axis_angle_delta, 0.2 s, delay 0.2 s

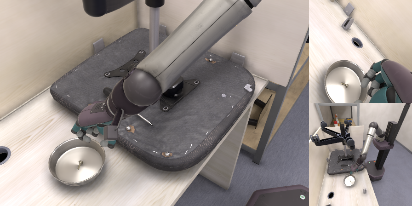R 558 446 130, 4 1 -100, 94 34 4, 13, tips 17 27 106, 17 67 108, 6 44 74, -10 41 66, -21 39 59. Camera 145 753 740, 44 -57 -69, -80 -60 -1

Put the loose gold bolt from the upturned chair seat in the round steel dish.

done
